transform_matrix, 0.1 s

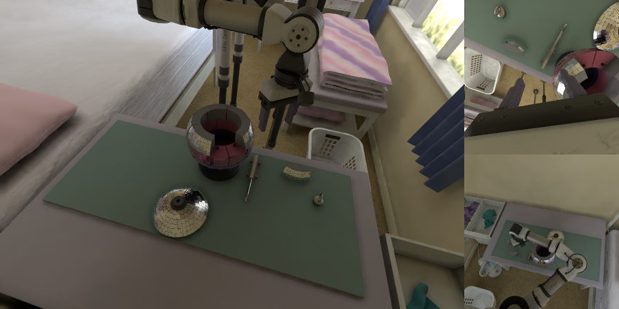R 617 123 233, 0 0 -100, 64 -76 0, 72. Base. Camera 1069 97 604, -63 -12 -76, -26 96 7
matrix: 0.764 0.645 0.005 0.617 0.645 -0.764 0.000 0.123 0.004 0.003 -1.000 0.233; gripper: 0.072
base: 0.000 0.000 0.000

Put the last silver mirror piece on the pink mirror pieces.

matrix: 0.647 0.762 0.005 0.614 0.762 -0.647 0.001 0.144 0.004 0.003 -1.000 0.219
